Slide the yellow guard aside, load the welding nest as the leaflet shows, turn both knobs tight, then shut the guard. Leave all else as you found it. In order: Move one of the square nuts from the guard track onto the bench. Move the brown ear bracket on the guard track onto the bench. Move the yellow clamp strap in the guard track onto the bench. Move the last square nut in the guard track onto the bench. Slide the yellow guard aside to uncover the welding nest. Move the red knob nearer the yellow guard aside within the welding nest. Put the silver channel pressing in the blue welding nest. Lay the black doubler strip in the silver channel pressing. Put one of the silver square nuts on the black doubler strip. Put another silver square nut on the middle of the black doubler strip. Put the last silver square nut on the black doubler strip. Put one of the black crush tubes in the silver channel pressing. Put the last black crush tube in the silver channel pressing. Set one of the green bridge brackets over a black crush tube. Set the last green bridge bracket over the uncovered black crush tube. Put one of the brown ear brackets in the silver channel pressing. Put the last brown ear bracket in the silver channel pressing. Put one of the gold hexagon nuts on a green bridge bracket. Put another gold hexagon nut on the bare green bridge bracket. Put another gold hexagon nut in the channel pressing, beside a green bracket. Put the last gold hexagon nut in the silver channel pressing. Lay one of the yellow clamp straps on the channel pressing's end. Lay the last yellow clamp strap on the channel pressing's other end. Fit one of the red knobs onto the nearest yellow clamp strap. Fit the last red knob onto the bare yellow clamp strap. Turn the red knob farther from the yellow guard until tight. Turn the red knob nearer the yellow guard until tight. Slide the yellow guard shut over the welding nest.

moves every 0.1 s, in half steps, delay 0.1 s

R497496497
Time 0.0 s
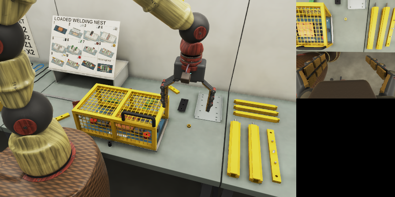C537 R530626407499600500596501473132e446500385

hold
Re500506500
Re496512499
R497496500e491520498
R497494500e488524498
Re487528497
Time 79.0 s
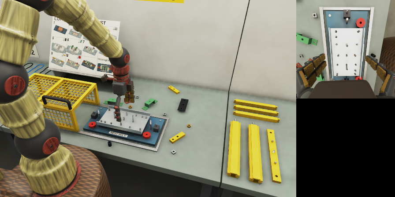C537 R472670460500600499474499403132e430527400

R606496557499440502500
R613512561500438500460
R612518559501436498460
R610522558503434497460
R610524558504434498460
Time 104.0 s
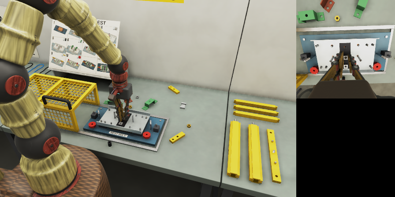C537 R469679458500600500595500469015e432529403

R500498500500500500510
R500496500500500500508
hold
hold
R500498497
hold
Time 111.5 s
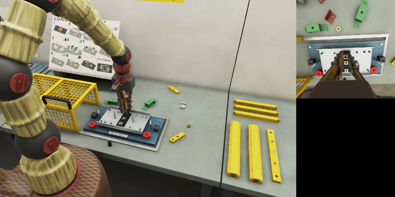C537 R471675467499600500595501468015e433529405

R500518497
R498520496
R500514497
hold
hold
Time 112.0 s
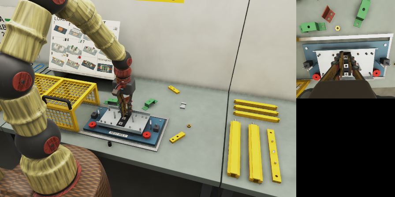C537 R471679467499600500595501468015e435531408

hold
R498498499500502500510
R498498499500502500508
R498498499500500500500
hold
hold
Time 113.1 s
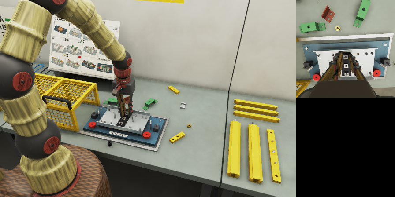C537 R471679467499600500595501468023e435531408

R495432488500498500506
R489424473500496500500
R478436448500490500500
R467460421500484500500
R457490399500480500500
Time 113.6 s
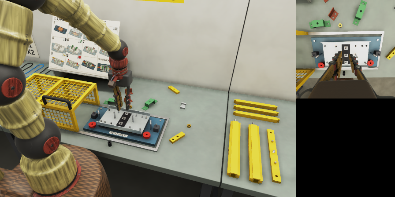C537 R468664460500600500596501472028e427526396

R453512391498480499500e457488433
R453534391497480500500e465494448
R458552397497480500500e475502464
R465562414499484502500e488508483
R476558438500488500500e503510503
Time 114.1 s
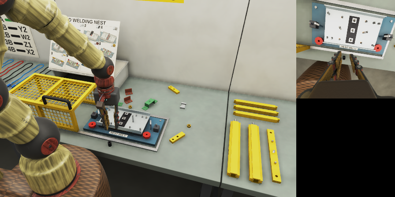C537 R457672434500600500599500489029e417523380

R485542464e510506513
hold
R499502494
hold
hold
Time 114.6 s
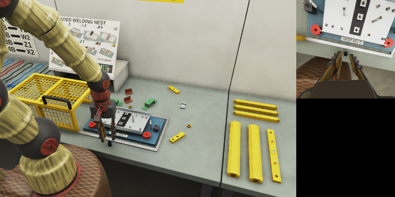C537 R454679427500600501600500493029e417524380

R500520500
R502540501
R500548500
R500536500
R498518496
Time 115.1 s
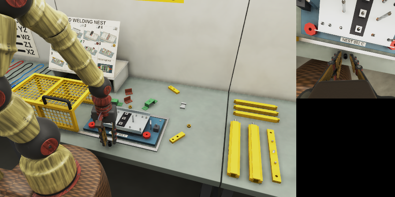C537 R454688428500600500600500493029e424527388

hold
hold
R501498498500500500477
hold
hold
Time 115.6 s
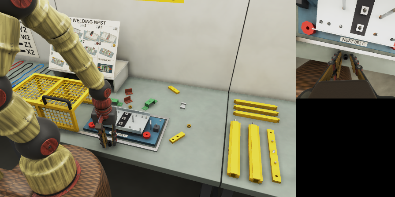C537 R454688428500600500600500493029e424527388

hold
hold
hold
hold
hold
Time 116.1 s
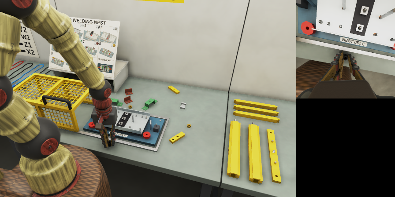C537 R455688428500600500600500493014e424527389

hold
hold
hold
hold
hold
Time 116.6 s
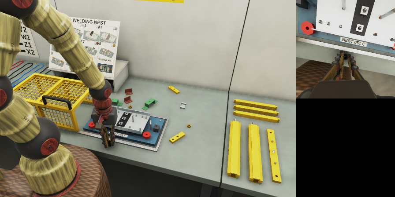C537 R455688428500600500600500493012e424527389

hold
R502472501
R508446506
R523422522
R540418539
R559426560
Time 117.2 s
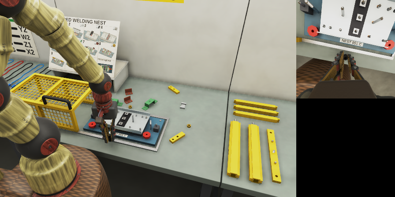C537 R457678430500600501600500493012e419524382

R572440573
R577456580
R578466578
R564482564
R548492548
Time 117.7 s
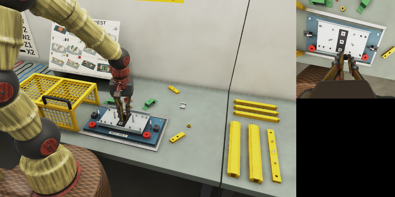C537 R473666448499600499600501493012e426524390

R526498525
hold
hold
hold
hold
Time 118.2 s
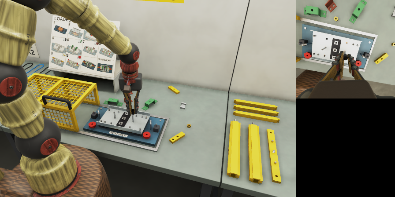C537 R480666454500600500600500493012e431525395

R497510500
R494520501
R496528499
R498526499
R500530497
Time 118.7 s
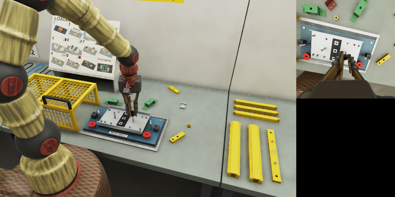C537 R480670455500600500600500493012e433527398

R498532499
R498532499
R498530499
R500518497
R500506497
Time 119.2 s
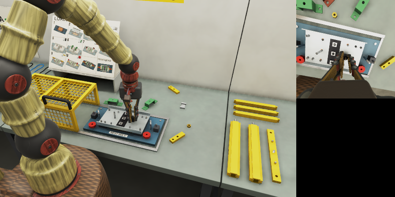C537 R480679455500600500600500493012e437529403

hold
hold
R498498499500500500512
hold
hold
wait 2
